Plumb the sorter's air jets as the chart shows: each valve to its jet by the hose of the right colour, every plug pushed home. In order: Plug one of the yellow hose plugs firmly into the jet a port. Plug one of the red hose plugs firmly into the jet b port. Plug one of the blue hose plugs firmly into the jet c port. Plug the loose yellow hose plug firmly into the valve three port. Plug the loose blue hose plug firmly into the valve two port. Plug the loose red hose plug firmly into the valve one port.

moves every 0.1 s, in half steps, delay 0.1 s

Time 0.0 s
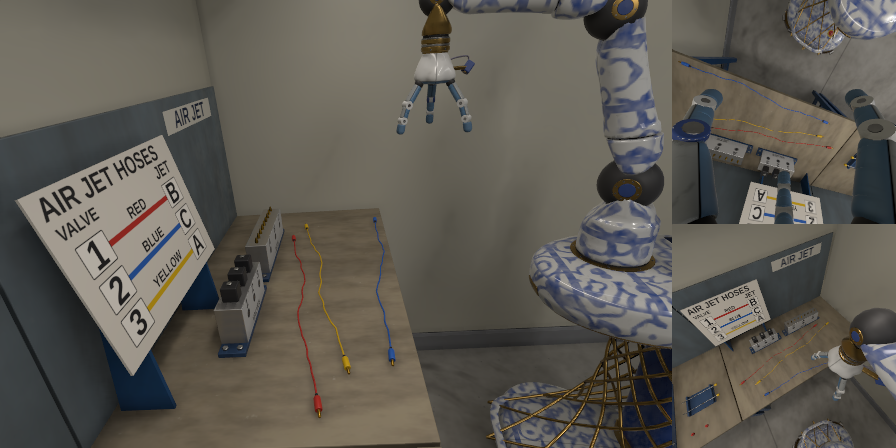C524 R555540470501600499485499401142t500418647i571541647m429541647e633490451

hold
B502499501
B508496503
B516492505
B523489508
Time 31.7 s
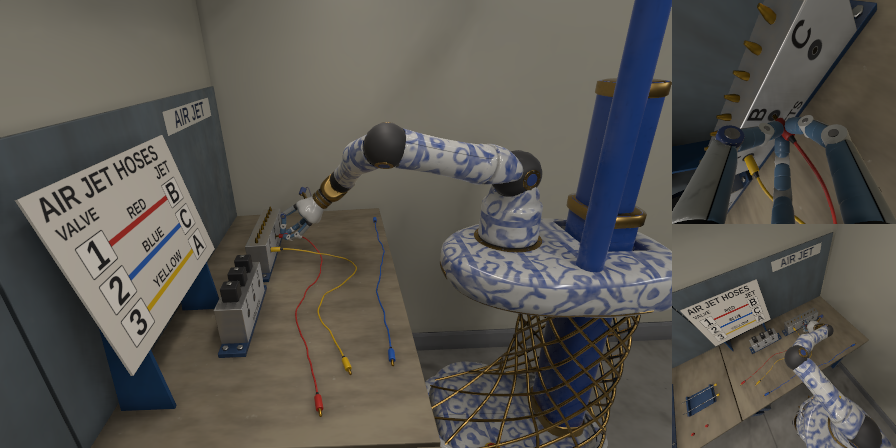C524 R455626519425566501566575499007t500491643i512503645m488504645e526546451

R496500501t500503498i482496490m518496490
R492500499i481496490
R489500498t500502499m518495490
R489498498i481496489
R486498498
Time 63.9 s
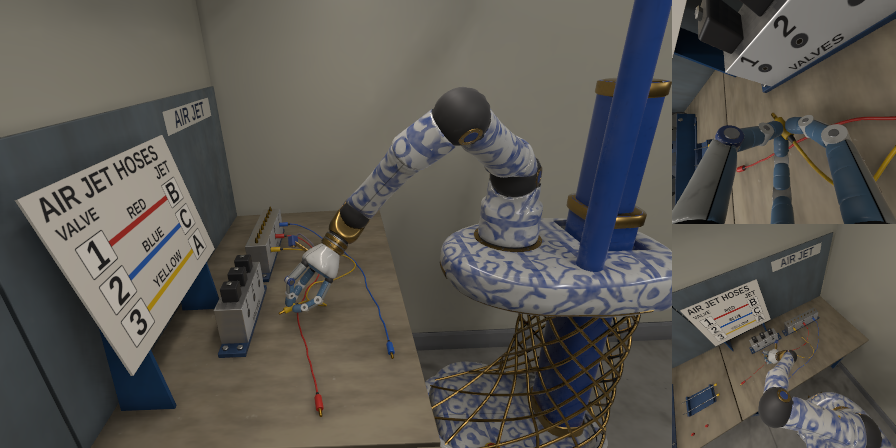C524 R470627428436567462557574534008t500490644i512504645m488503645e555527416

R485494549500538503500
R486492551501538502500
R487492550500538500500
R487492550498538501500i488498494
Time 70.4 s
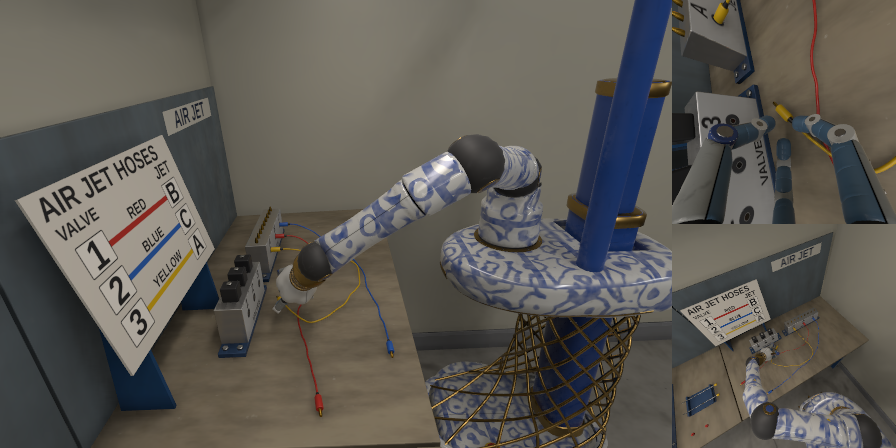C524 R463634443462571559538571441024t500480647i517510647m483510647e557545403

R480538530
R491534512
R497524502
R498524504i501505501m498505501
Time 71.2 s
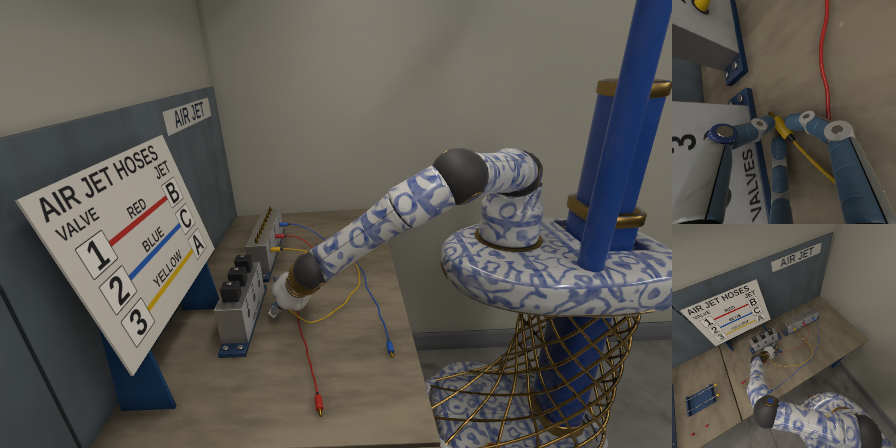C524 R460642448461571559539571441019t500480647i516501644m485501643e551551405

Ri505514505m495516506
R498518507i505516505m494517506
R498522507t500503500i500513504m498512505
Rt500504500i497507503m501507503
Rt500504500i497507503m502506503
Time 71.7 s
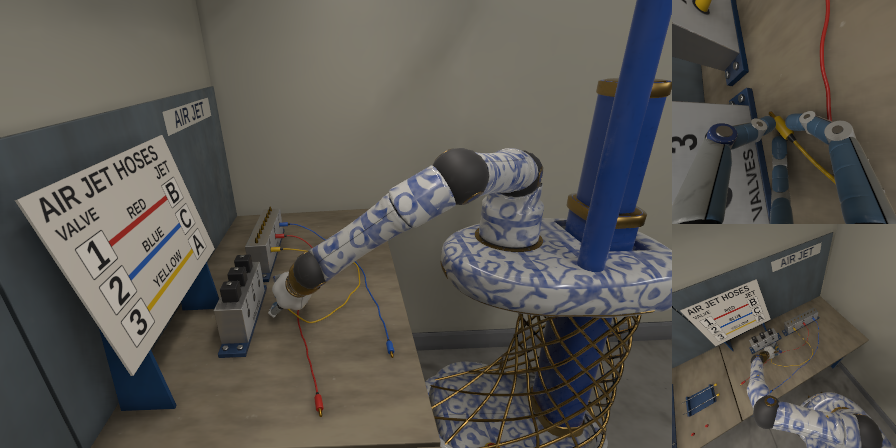C524 R460642448461571559539571441017t500482647i516501644m485501644e551551405

Rt500499500i496507503m503506503
Ri501510503
Rm503506503
Rt500505499i496507501m503507501
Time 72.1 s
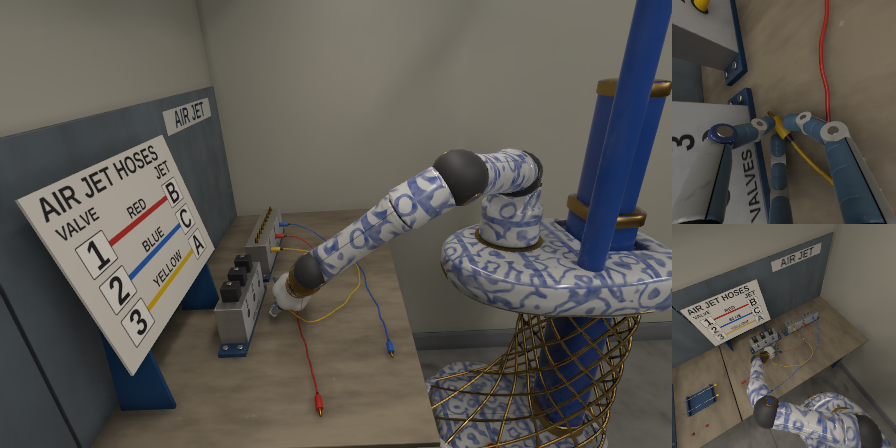C524 R460642448461570559539571441016t500480647i515498644m488499644e551552405

Rt500509497i491505499m506505499
Rm507505498
R499518506t500507498i493506500m505506500
Rt500506498
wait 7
R499516506
R499508506
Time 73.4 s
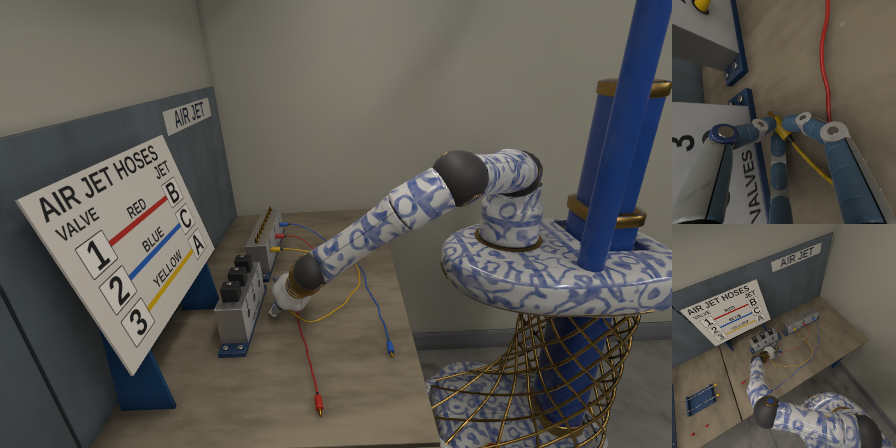C524 R460642448461570559538571441014t500481647i513499644m488499644e551552405

R499496506499500498500
R499478506499494498500t500506498i493504499m506504499
R500460507500488500500i492500497m508500497
R499458508501478502500t500503498i491499496m509498496
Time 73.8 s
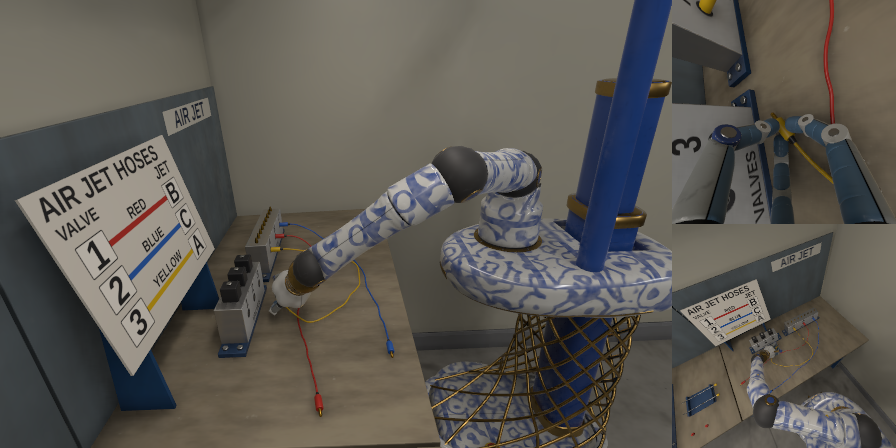C524 R460639449459571558541571442010t500487645i513504645m487504646e553546406

R499466508501468502500t500503498i490498495m510498495
R502476509503464500500t500503498
R504480509504464502500i490498495
R508484507502464503500m510498495
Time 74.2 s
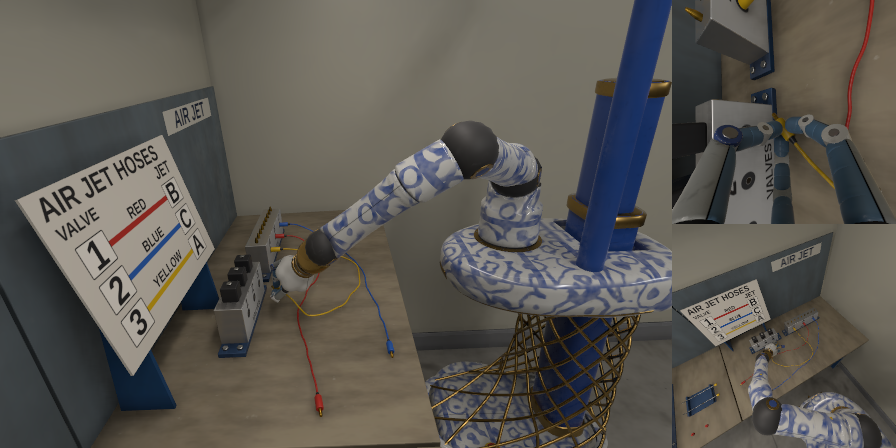C524 R459632451448570549551572453008t500489643i513503645m488504645e556539407

R510486507501464502500t500501500
R512486506501464502500
R512488503500464503500
R514486502501464504500
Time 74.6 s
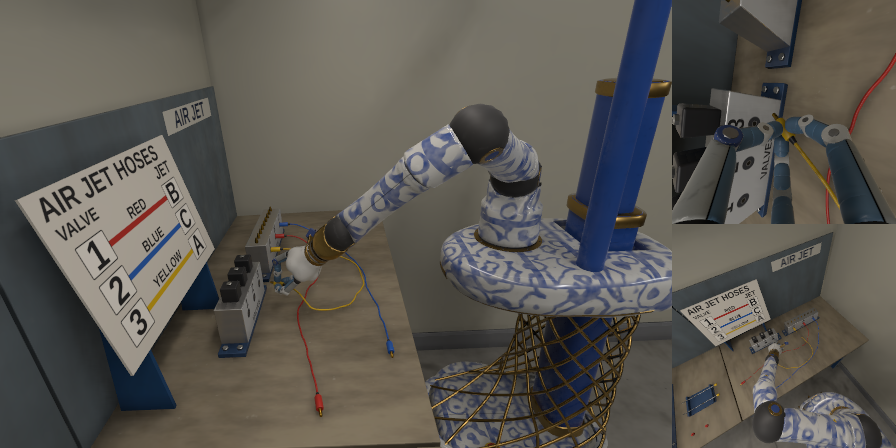C524 R461629451435568534561573469008t500490643i512503645m488504645e559533407

R514486505502464503500e501480512
R511486504501464502500e493478520
R507488502500464503500e488484521
R500494500500470503500e483492520
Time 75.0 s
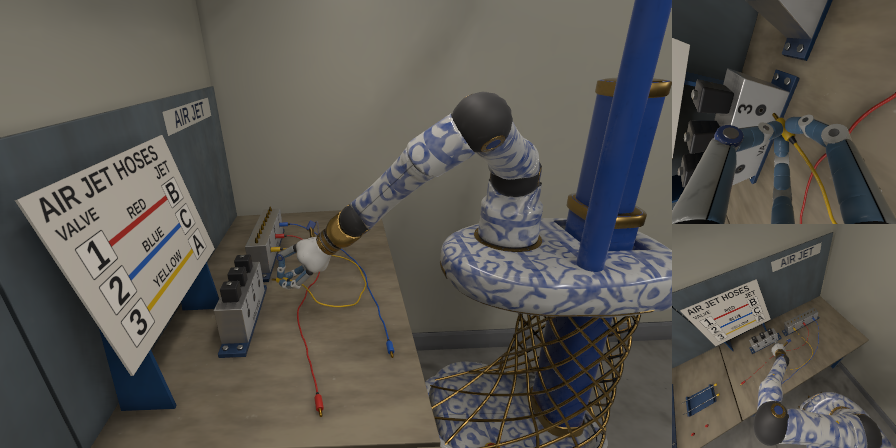C524 R463625451426566512565575490008t500490643i512503645m488504645e560528410

R491500502498476501500
R487506502500486500500
R486510501
R490506500i489499495
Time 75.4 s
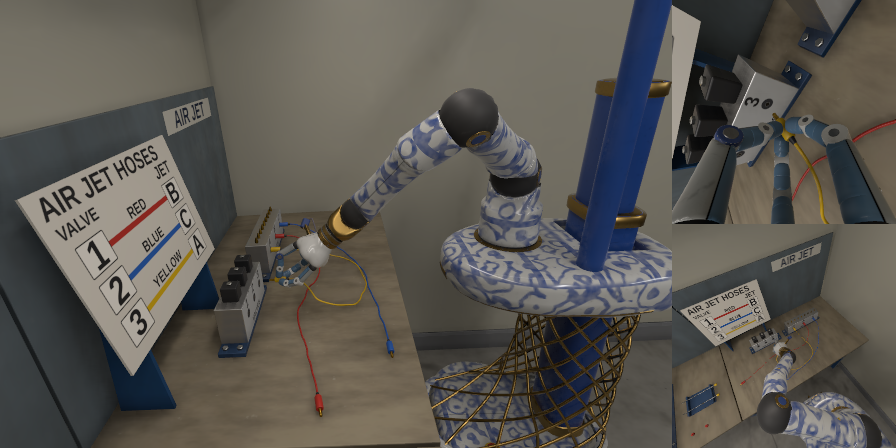C524 R462625451424565501565576499008t500490643i512503645m488504645e556528413

hold
hold
Rm511498495
R500500500
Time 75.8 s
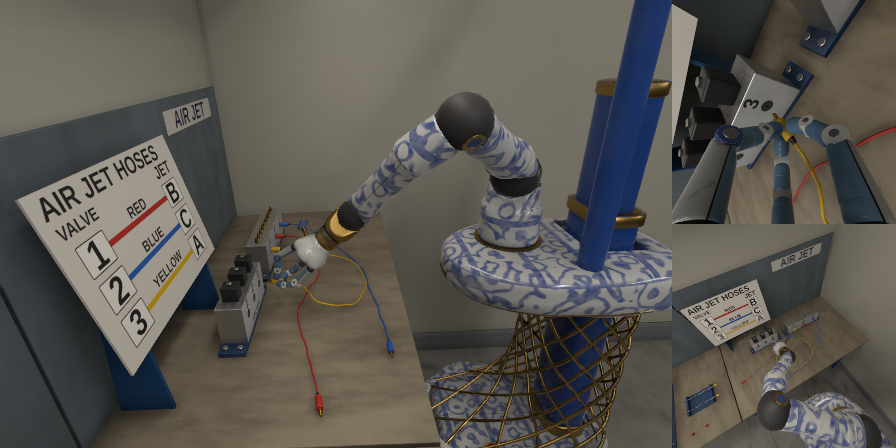C524 R461626451424565501565576499008t500490643i512503645m488504645e555529414

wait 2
R494502499499496498500t500502499i488497494m513497494
R487502500499494498500t500503498m513497493
R484500499502494499500i487497493
R486500501t500502499
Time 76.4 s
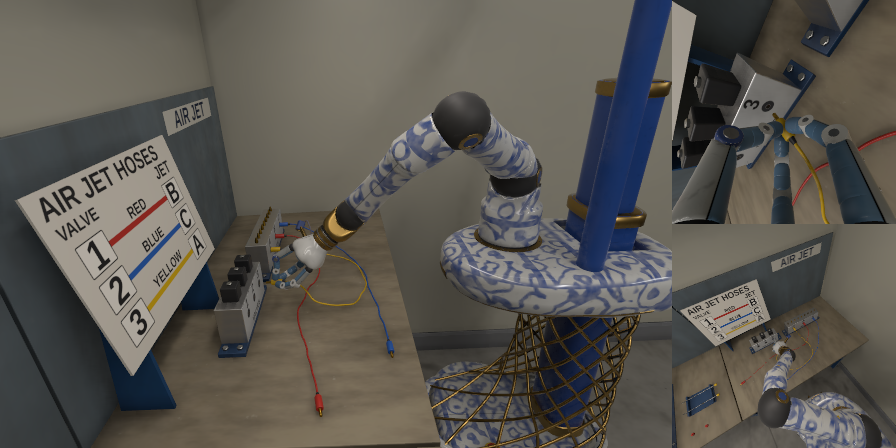C524 R459626451425566499566575501007t500491643i512503645m488504645e553529415

R487500500m513497493
R489500498i487497494
R491500502
R491500502
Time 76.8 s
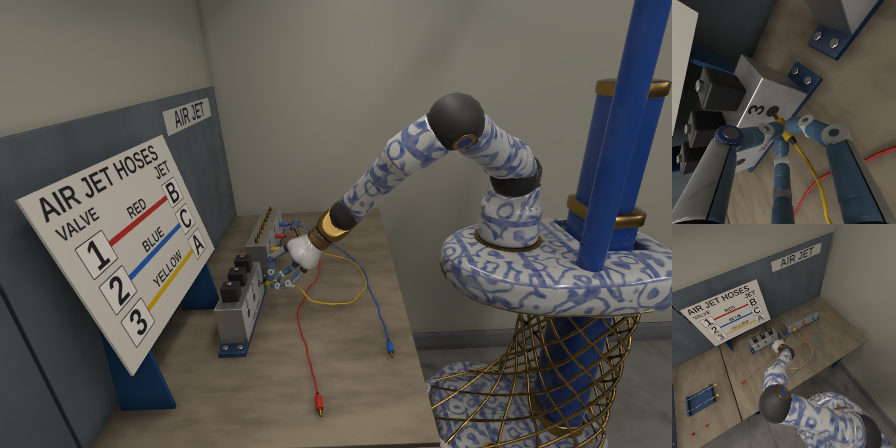C524 R456627451425566499566575502007t500491643i512503645m488503645e552530417

R493500500
R494498499
hold
hold
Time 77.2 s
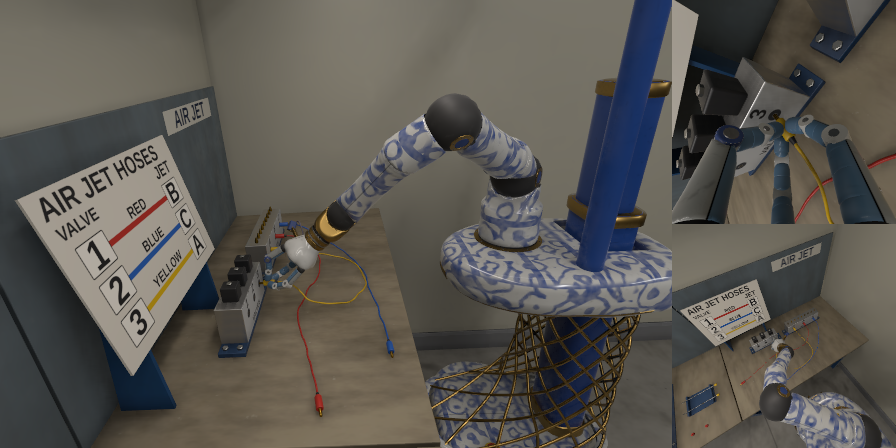C524 R455626451425566499566575502007t500491643i512503645m488504645e551530417

Ri486497493
hold
Rt500503499i485497492m515497492
R496500501t500504498i483496491m516496491
R493500500m517496491
R490500500
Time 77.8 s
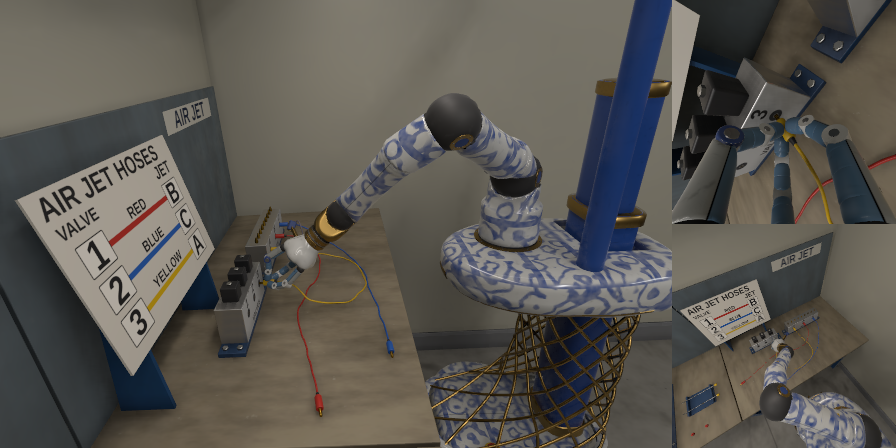C524 R454626451425566499566575502006t500492642i512504645m488504645e551530417

R487500500i483495491
R484498499t500502499
R486500501
Ri484495491
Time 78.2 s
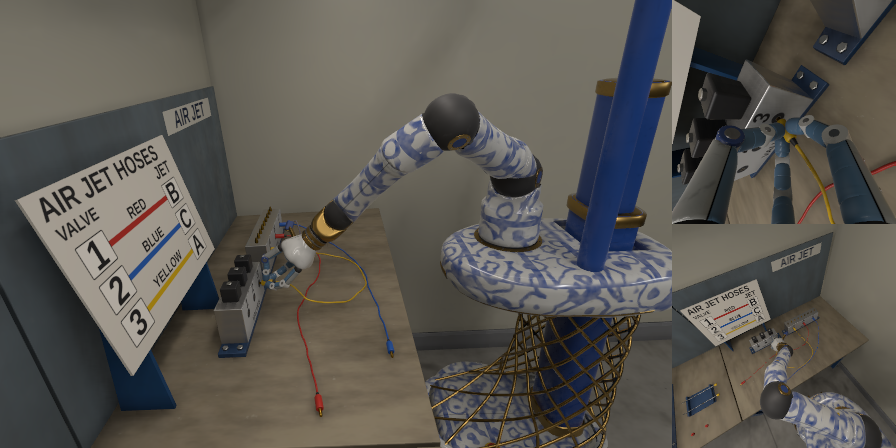C524 R453626451425566499566575502006t500493642i512504645m488505645e550530418

hold
Rm518494490
Rt500500501
Ri487495493m514496493
R497502500498500504500t500500499i495498498m505499498
R503504498498500511500t500499499i501500500m499500500
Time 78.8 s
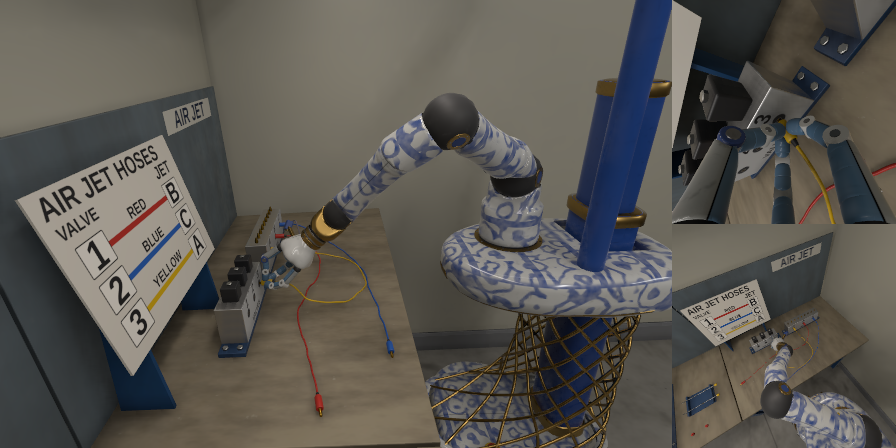C524 R453626451425566499566575502006t500493642i512505644m488505645e550530418

R506506498498502521500t500499500i501501500m499501500
R508506497500502533500t500498500i501501500m499501500
R507506500499504538500t500497501i501501500m499502500
R507508500499504538500t500493501i504504500m495504500
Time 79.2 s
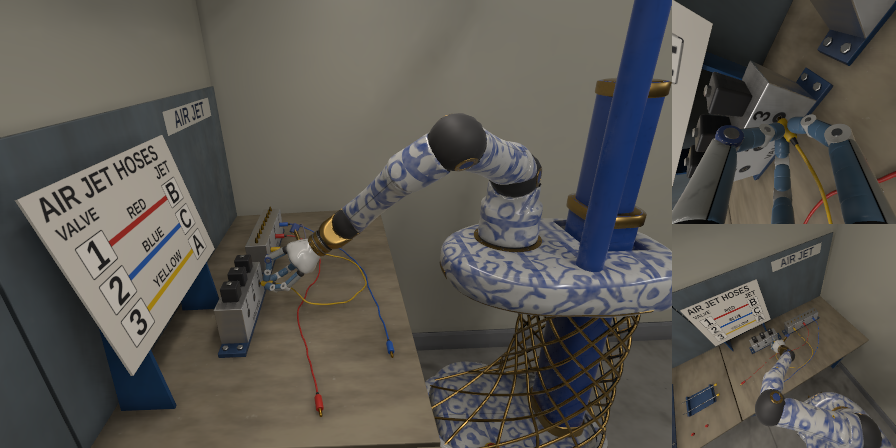C524 R454627451416555499555584501009t500492642i514505645m486505645e552540409

R507514500500504540500t500491503i505506501m495504501
R506516498500504537500t500491503i505505501m496504501
R504510499500502523500t500493503i503503501
R501504502500500510500t500495502i501501501m498502501
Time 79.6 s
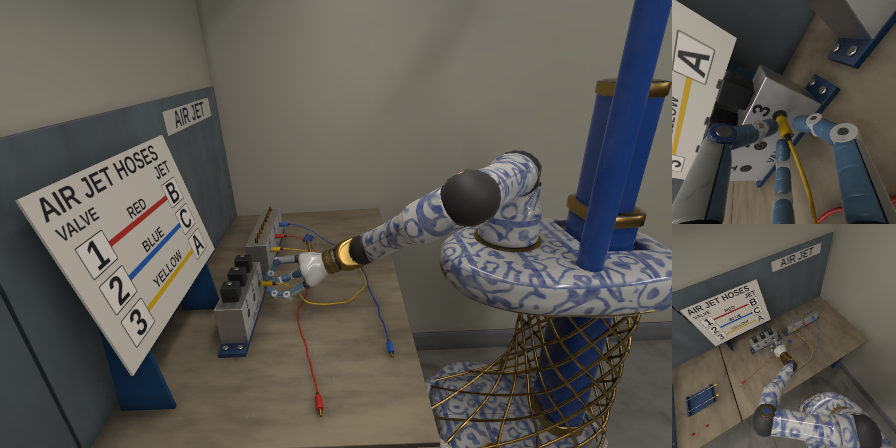C524 R455629451405530502530595500024t500483644i519510646m482509646e556561399

hold
hold
Rt500502501i498499500m503499500
Rt500504501i496498500m505498500
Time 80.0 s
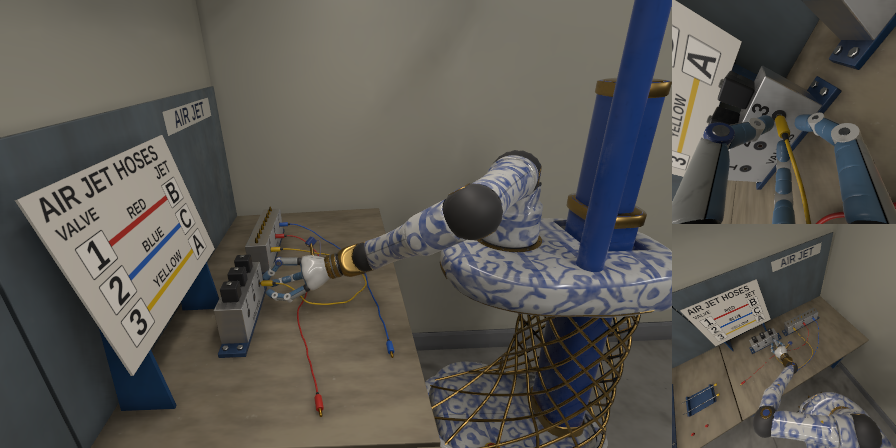C524 R455629451403526502526597500029t500478646i520511647m480511647e557565398

Rt500505500i496498500
R501498502t500506500i496498500m505497500
Rt500506500i496497500m505497500
Rt500505500i496497500m505497500
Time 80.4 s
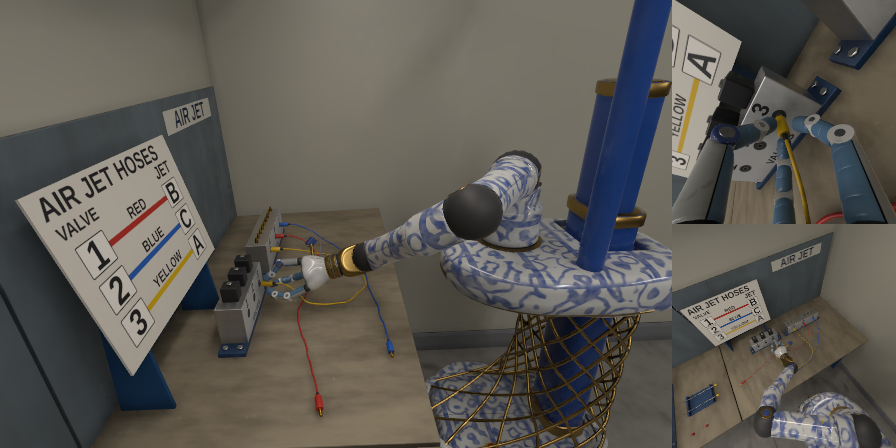C524 R455629451403526502526597500019t500483647i516509647m485509647e557565398

Rt500501500i495497500m505497500
Ri495498500m505497500
Rt500508496i492496495m508495495
Rt500520489i479488485m521488484
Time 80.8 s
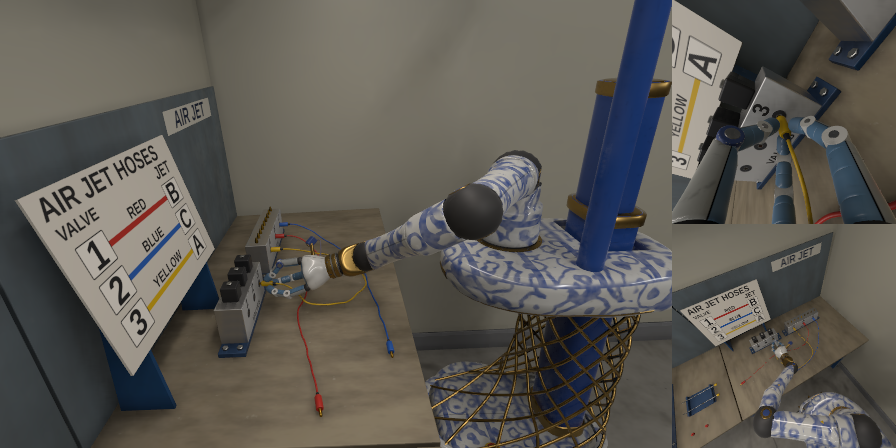C524 R455629451403526502526597500012t500485647i513507648m489506648e557565398

Rt500530480i468482471m532482470
Rt500531478i466480468m534480467
Rt500530480i466480469m533481469
Rt500529480
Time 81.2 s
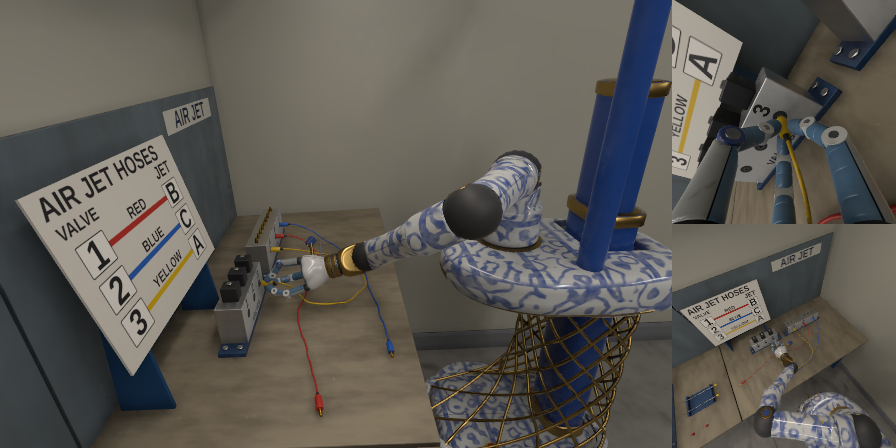C524 R455628451403525502525597500007t500488646i511507646m491505646e557565398

R501502502
Rm533480469
R500500500
hold
R498500501
R496498501
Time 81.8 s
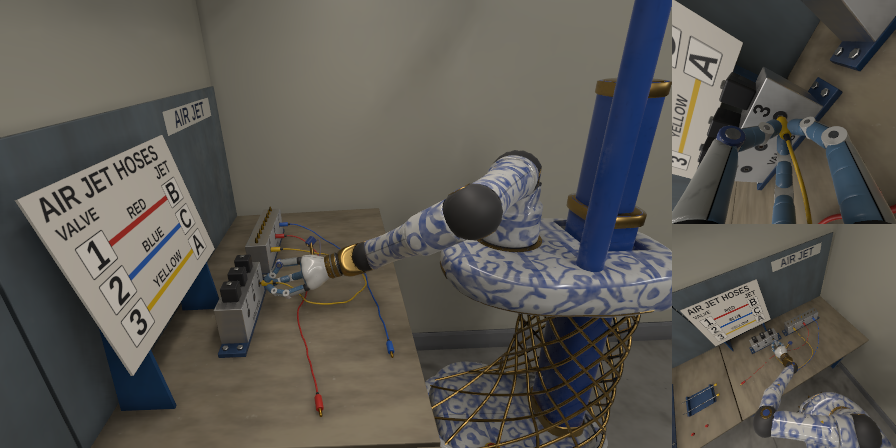C524 R454628451403525502525597500007t500489646i511507646m491505646e556565398

R490498500
R483498500
R477498500t500528481i467478469
R474498499
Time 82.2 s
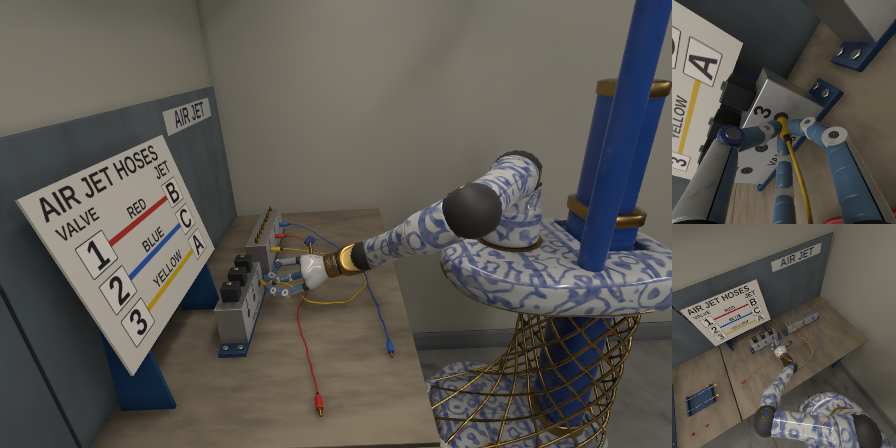C524 R454628451403526502526597500007t500489645i511507646m491506646e556564399

R473500500t500528481i466479469
R480498500
hold
hold
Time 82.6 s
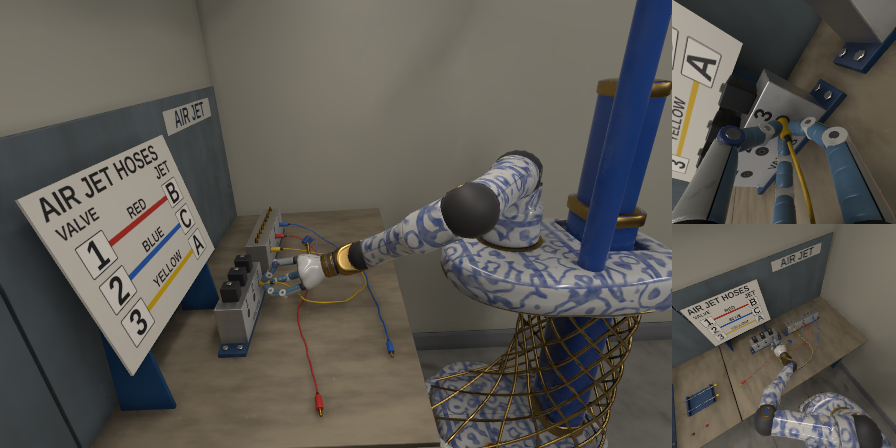C524 R452628451404526502526597500007t500490645i511508646m492507645e555564399

R486500498t500515492i481488487m519488487
R492500499t500499500i499500500m501500500
R494502499i501500500m499500500
R499502498t500499500m499500500
R502502499t500498500i501500500
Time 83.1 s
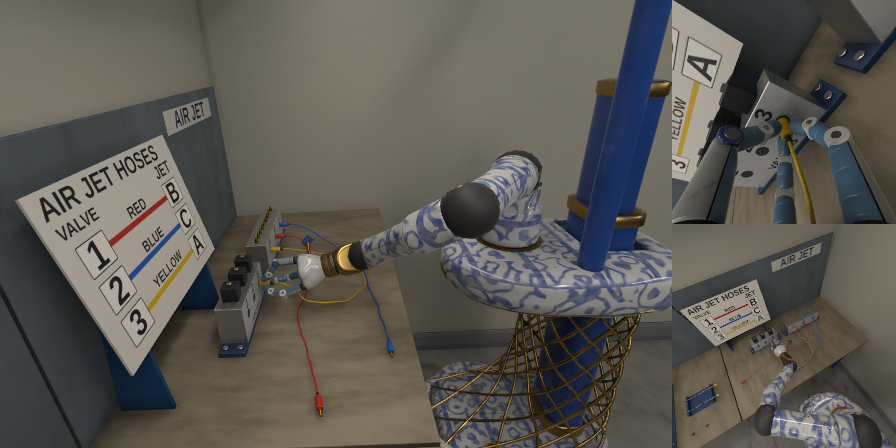C524 R452628451403526502526597500011t500488645i512509646m490508646e555564399

R503502500t500498499i501501499m499501499
R503502500t500492500i506503500m492504500
R504500499t500491501
R504498499i504501501
